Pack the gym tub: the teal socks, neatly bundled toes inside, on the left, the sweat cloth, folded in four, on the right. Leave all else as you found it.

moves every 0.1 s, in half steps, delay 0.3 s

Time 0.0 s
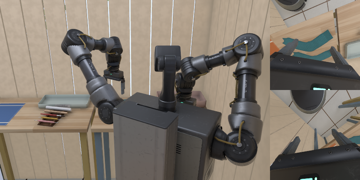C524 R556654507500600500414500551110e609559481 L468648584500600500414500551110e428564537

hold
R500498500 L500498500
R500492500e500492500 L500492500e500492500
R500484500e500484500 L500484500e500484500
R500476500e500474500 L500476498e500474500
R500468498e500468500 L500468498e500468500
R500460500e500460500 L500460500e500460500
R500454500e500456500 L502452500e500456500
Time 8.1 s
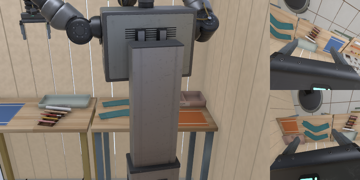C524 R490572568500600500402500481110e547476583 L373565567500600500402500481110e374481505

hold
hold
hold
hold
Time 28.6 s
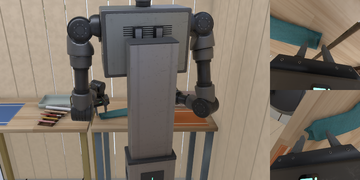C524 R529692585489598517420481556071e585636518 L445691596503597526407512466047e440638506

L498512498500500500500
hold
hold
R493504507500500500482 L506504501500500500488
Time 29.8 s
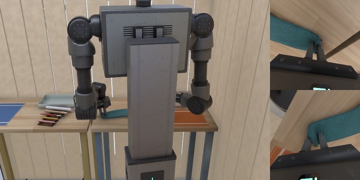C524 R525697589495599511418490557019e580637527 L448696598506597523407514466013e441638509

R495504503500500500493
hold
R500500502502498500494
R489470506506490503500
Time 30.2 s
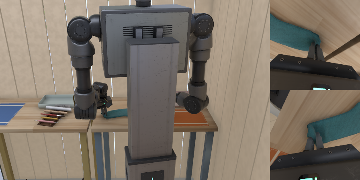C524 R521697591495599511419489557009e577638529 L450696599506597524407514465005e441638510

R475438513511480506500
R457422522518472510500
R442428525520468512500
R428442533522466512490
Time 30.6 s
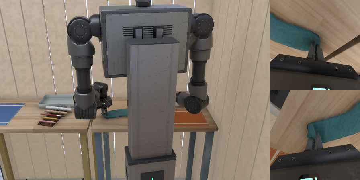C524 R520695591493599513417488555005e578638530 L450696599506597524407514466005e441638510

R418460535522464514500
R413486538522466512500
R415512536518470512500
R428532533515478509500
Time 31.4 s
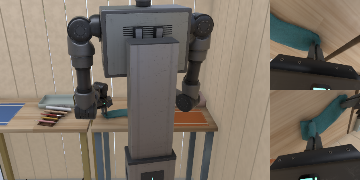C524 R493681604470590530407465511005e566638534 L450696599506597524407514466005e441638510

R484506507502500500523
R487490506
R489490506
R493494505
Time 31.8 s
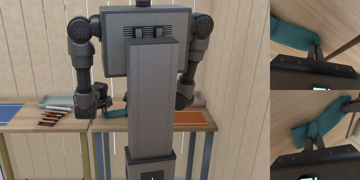C524 R485691607467589531407463506015e559637536 L450696599506597524407514466005e441638510

R498494502
R504466501498500498500
R519440498497498493497
R556448486496496487500
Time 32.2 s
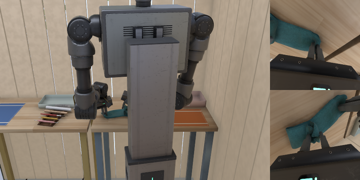C524 R483689608467589532407463506030e558637538 L450696599506597524407514466005e441638510

R595478474496494481497
R619496464494494478500
R625498463494494478500
R623500463494494478500
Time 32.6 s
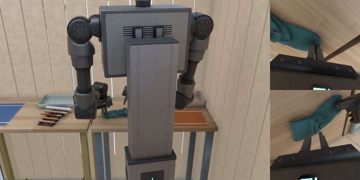C524 R487681607470591530406467505027e562637539 L450696599506597524407514466005e441638510

R621500465494492476495
R623500463494492476500
R616498468494494478500
R578500479497496485500
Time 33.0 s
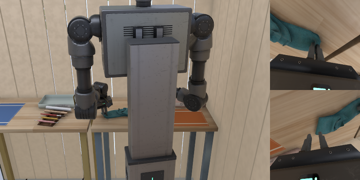C524 R512680599483595526402481502025e580637535 L450696599506597524407514465005e441638510

hold
R504502499498500498500
hold
hold
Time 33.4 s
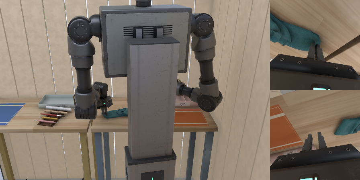C524 R533679593494597523400495498020e595635531 L450696599506597524407514465005e441638510

hold
hold
hold
R499502504
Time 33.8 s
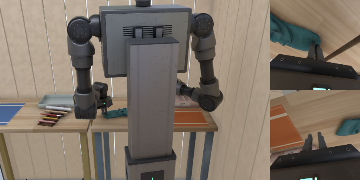C524 R534679593495597522400496498020e595635531 L450696599506597524407514466005e441638510

hold
hold
hold
L516472503503508505500
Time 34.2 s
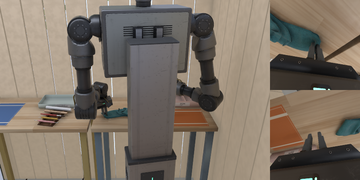C524 R534679593495597522400496498020e595635531 L450696599506597524407514466005e441638510

L531440506506518509500
L549426512510522512500
R500500500 L560432514512524513500
L572444516511526514500
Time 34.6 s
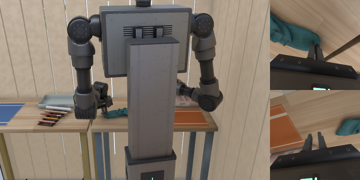C524 R534679593495597522400496498020e595635531 L451695599505597524406513467004e441638510

L580456518511528514500
L586472521512528513500
L590486520512526513500
L590504520510524510500
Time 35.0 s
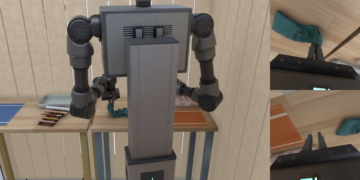C524 R534679593495597522400496498020e595635531 L463681602501595531401506484004e435637514

L584520519509520508500
L577534515507516505500
L565542513505510505500
L551550512
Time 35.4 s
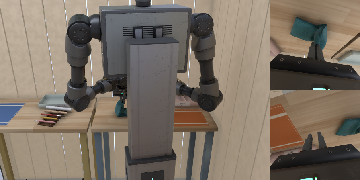C524 R534679593496597522400496498020e595635531 L481678605498592539400497503004e426633531

L541550510500502500511
L531530506
L522508502500502498526
L516496503
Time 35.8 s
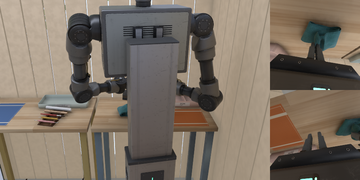C524 R534680593496597522400496498020e595635531 L494686608497590542401492510004e430629545

L512494502
hold
L504492501
L508472502498500500500
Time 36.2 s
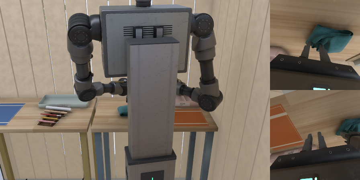C524 R534679593495597522400496498020e595635531 L499690609498590543401493511030e434629547

L512450500498500502518
L504454493493498505500
L493474484488498508535
L486490479486498508500
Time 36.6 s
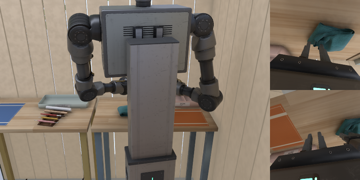C524 R534680593495597522400496498020e595635531 L501687610498591542401493511030e435629547

L484498478488498508500
L486500487493498505500
hold
L500500500498500502500
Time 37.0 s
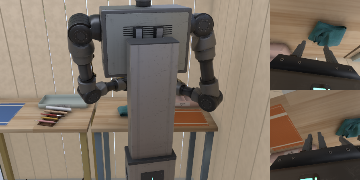C524 R534680593495597522400496498020e595635531 L500680607495593536401490510065e440631543

hold
L500500500500500500500
L500514502500500500505
L499538506
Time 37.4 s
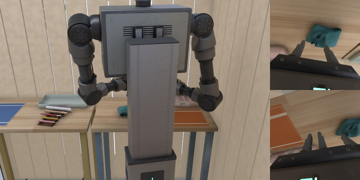C524 R534680593495597522400496498020e595635531 L498680605492594532401488510065e441631541

L501552506
L499550506
L500546502e495492515
L500544498e497492516
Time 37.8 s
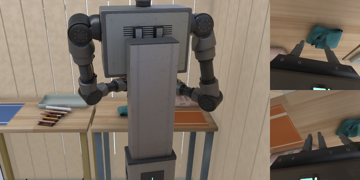C524 R534679593495597522400496498020e595635531 L498684606492594532401488510070e441631542

L500534498e498496510
Le500500502
L496506501500500500482
L487506502
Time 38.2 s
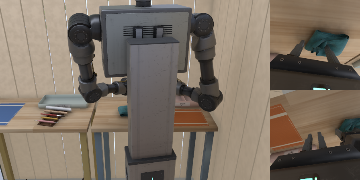C524 R534679593495597522400496498020e595635531 L498694607491594532401488510070e440630545

L481508502500500498468
L480510500
L480510500498502498490
L478514500498500500490
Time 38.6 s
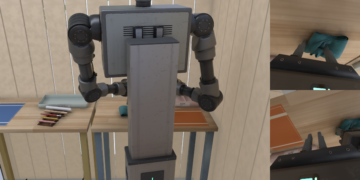C524 R534679593495597522400496498020e595635531 L497695607490594533401487510053e440629546

L475516501498500500490
L471516501498500500490
L474518499498500500490
L480518498498500500491
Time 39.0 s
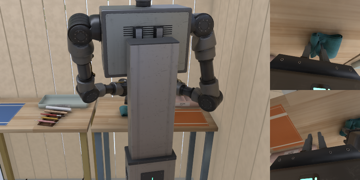C524 R534679593495597522400496498020e595635531 L494695607491594533401487510025e437630545

L486518497498500500493
L490518498498500500494
L486500499502500500494
L476466499508500500494
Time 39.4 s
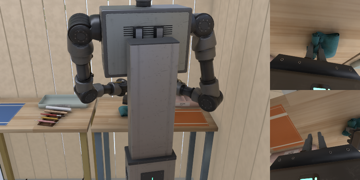C524 R534679593495597522400496498020e595635531 L491695608492594533401488511012e435630544

L471436502515500499500
L471416502515500499500
L473412501512500500500
L473414503510500502500
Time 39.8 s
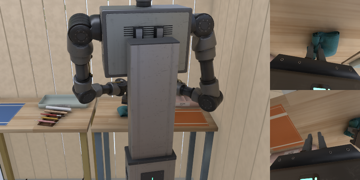C524 R534680593495597522400496498020e595635531 L489692607492593536401488510011e431630543

L473414505
L468414506501500504500
L473434503
L485466501
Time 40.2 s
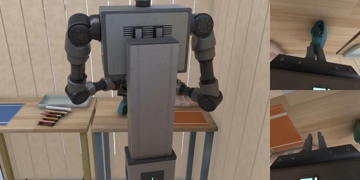C524 R534679593495597522400496498020e595635531 L484675608493590544401488509011e424630540

hold
hold
hold
hold
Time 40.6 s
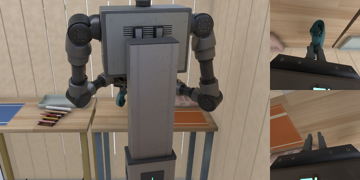C524 R534679593495597522400496498020e595635531 L479663609492589544401486509011e427632535

hold
hold
hold
hold
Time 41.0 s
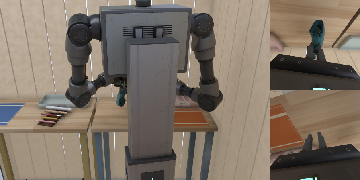C524 R534680593495597522400496498020e595635531 L479663609491589544401486509011e427632536

hold
hold
hold
hold
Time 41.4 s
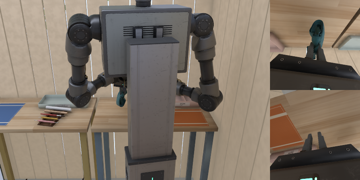C524 R534680593495597522400496498020e595635531 L479663609491589544401486509011e427632536

hold
hold
hold
hold
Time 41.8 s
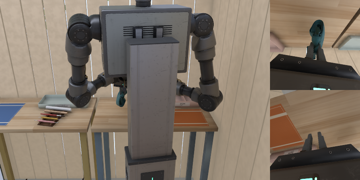C524 R534679593495597522400496498020e595635531 L479663609491589544401486509011e427632536

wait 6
B500500494
B500500483
B500500468
B500500456
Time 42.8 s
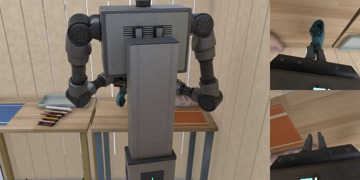C524 R534680593495597522400496498020e595635531 L479663609491589544401486509011e427632536

R504500499 L504498501 B500500444
B500500436
B500500431
B499500429
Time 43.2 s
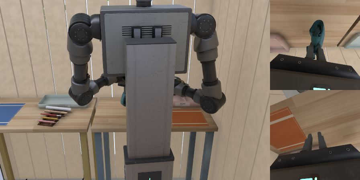C524 R542679591498597522400496507020e597635524 L488663611495589545403486518011e430632543

L500500498500502500500 B499500428
L500500498 B500500430
B500500437
B500500446
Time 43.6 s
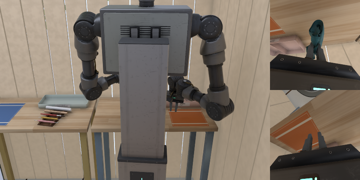C524 R560680582502597522404496527020e600635505 L511662613504589545408486537011e440632559

B500500456
B500500470
R498500501 B500500484
L498500501 B503500491
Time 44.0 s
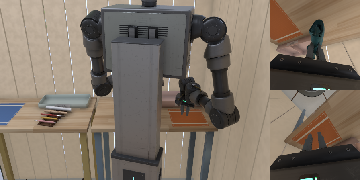C524 R574680571506597521411496545020e599635488 L533662611513589543417486555011e453632571

R499500503 L496500501 B511500483
B523499466
L504502505 B533499450
R506504504 L509504507 B539498442
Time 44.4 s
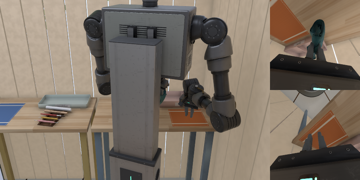C524 R578679567508597521414496551020e598635482 L540662609516589542421486560011e457632575

B540498441
R501500497 B536498446
B529499456
B518499473
